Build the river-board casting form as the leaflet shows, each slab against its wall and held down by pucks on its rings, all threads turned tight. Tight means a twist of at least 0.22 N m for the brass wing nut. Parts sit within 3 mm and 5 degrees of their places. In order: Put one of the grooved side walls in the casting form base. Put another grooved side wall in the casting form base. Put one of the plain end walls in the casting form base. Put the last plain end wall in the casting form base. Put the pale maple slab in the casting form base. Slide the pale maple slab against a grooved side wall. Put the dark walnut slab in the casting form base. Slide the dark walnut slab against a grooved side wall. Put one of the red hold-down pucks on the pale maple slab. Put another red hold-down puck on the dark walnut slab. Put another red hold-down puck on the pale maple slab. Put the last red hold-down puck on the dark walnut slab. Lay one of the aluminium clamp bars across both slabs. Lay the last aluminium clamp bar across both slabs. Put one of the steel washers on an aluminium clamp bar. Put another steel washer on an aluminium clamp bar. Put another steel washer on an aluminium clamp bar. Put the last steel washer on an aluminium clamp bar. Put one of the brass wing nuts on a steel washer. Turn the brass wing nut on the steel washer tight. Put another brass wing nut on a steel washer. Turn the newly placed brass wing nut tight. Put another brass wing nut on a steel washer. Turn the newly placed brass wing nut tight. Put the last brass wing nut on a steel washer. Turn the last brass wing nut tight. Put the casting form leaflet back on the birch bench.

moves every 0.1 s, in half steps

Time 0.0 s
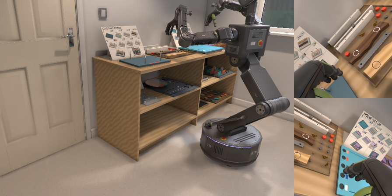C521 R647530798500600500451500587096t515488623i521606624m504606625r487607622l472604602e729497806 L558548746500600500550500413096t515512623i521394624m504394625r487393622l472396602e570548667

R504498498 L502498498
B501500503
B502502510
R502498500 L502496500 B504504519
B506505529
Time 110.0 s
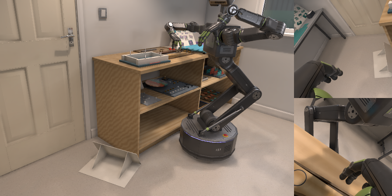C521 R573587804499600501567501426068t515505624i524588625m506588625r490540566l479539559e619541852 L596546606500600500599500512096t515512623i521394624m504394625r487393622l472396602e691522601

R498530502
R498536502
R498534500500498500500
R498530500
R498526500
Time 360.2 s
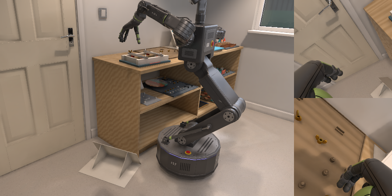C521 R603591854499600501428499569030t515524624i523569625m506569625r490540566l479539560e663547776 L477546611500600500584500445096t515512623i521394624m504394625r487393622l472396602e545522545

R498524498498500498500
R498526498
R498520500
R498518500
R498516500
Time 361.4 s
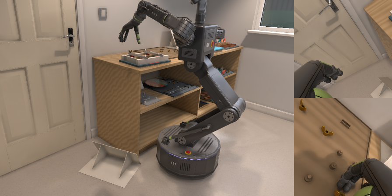C521 R603600854500600500428500569030t515524624i523569625m506569625r490540566l479539560e663546777 L477546611500600500584500445096t515512623i521394624m504394625r487393622l472396602e545522545

hold
Ri500496500m500495500
Rt500505500i500496500m500495500
Rt500504500i500496500m500495500
R498498500t500504500i500496500m500495500
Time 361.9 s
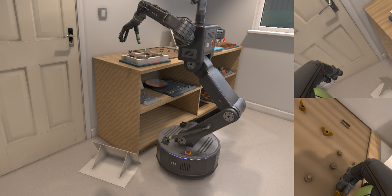C521 R603600854500600500428500569015t515532625i523563625m506562625r490540566l479539560e663546777 L477546611500600500584500445096t515512623i521394624m504394625r487393622l472396602e545522545

Rt500505500i500496500m500495500
Rt500505500i500496500m500495500
Rt500500499i500496500m500500499
Rt500499499i500495500m500500499
Ri500495500
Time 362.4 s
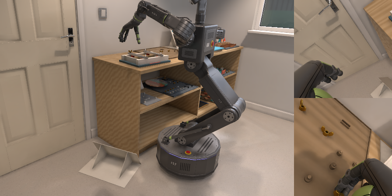C521 R603600854500600500428500569011t515533624i523557625m507560626r490540566l479539560e663546777 L477546611500600500584500445096t515512623i521394624m504394625r487393622l472396602e545522545

Ri500495500
Rt500503499i500499499m500498499
Rt500507498i499498498m500496498r500500497l500500498
Rt500506499i499499499m500497499
Rr500500497l501500497
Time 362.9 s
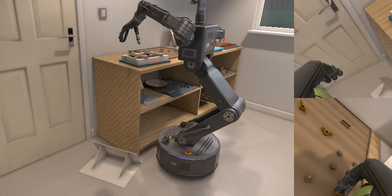C521 R603600854500600500428500569008t515534624i523555625m507560625r490540564l478539558e663546777 L477546611500600500584500445096t515512623i521394624m504394625r487393622l472396602e545522545

Rt500506499i500497499m499496499r500500497
Rr500500497l501501498
Rt500507498i500496499m499495498r500500497l501501498
R498494500m500495498r500500497l500500498
R498484500l500500498
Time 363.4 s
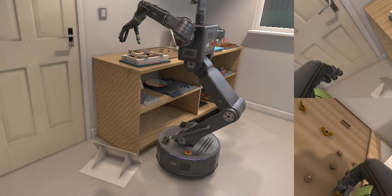C521 R603599854500600500428500569007t515535624i524555625m506559625r490540560l479540555e663546777 L477546611500600500584500445096t515512623i521394624m504394625r487393622l472396602e545522545

R496468498
R493452491r500501498l500501498
R479450472500498500500
R458462443500496500500
R444474425500496500500t500508498m500494498r500501499l500501499
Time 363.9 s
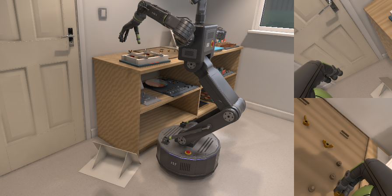C521 R598589847500600500427500568007t515535624i524554625m506559625r490541558l478541552e665547775 L477546611500600500584500445096t515512623i521394624m504394625r487393622l472396602e545522545

R438478419500496500500t500509497
R437478417t500510497i499496498m499493497l500501499
R437478417498498500500r499501499
R436480419498496500500t501510497
R436482419r499501499
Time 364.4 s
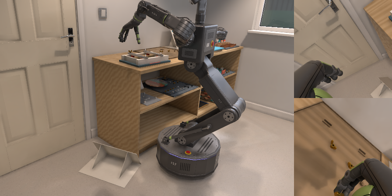C521 R582583825499600501425499566006t515535624i524554625m506559625r490542556l478542551e666547774 L477546610500600500584500445096t515512623i521394624m504394625r487393622l472396602e545522545

R436482419e478492516
R436482419
R436482419500498500500
R435482416
R434482418
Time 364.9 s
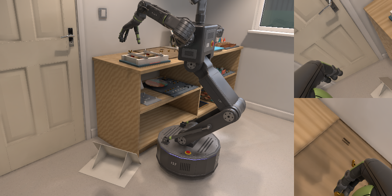C521 R564578802499600501424499565006t515535624i524554625m506559625r489542556l478542551e659541780 L477546610500600500584500445096t515512623i521394624m504394625r487393622l472396602e545522545

R438486419
R438486419
R439486417e425444526
R439486417
R441486417
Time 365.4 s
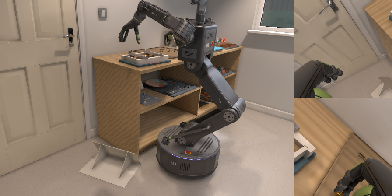C521 R547574779499600500424499565006t515535624i524554625m506559625r489542556l478542551e639527787 L477546610500600500584500445096t515512623i521394624m504394625r487393622l472396602e545522545

R441488415498498500500
R441490417e395444501
R441490415e392446492
R441490415t500511497i499497499m500493497e389452482
R443492415e390458474
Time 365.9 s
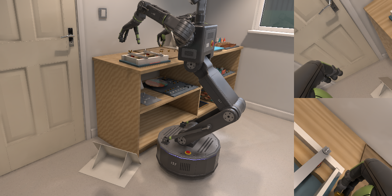C521 R532572757500600500423500564006t515535624i524554625m506559625r489542556l478542551e610513787 L477547610500600500584500445096t515512623i521394624m504394625r487393622l472396602e545522545

R443492413e391462464
R445494414e394468456
R447494414500498502500e401476451
R447494412e406480443
R449496412e410486438
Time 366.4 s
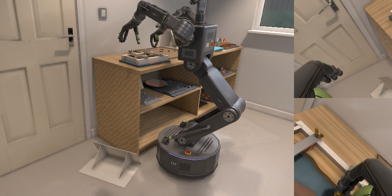C521 R515570730499600499423500564006t515535624i524554625m506559625r489542556l478542551e581504774 L477547610500600500584500445096t515512623i521394624m504394625r487393622l472396602e545522545

R451498412498498502500e415490430
R451500412
R453502412500498500500t499509497i499497499m500494497
R459504415500498500500t499508497i499498499
R467508430t499507498
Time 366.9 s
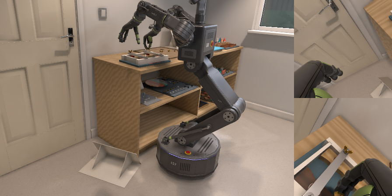C521 R502571705500600499422500562006t515535624i523554625m506559625r489542556l478542551e560504754 L477547610500600500584500445096t515512623i521394624m504394625r487393622l472396602e545522545

R477516453t500508497e465506454
R486522476t500507498i500498500m500495498
R497522492
R500516498
hold
